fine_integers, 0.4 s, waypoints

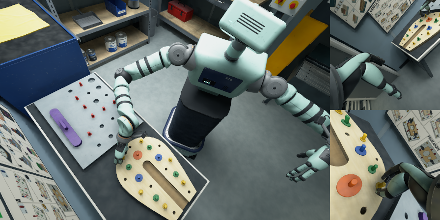R 598 -300 50, 0 0 -100, 100 -4 0, 28, tips 12 19 104, 18 60 105, 3 60 105. L 459 306 322, 0 0 -100, -91 42 0, 81, tips 13 10 103, 18 -89 104, 3 -90 105. Base. Camera 743 -134 794, -54 -8 -84, -34 93 13
59768,-30006,5010,-22629,-21736,-9,2800,1250,1916,10418,1779,5989,10512,345,5962,10509,45913,30570,32235,16875,-26467,-9,8060,1272,1032,10331,1782,-8903,10426,344,-8952,10525,0,0,0

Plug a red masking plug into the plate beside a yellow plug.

58548,-31040,8502,-22634,-21743,2,2807,1260,1889,10421,1777,5969,10488,349,5970,10505,45915,30526,32243,16983,-26410,53,8060,1272,1031,10332,1782,-8903,10426,344,-8952,10525,9,91,2
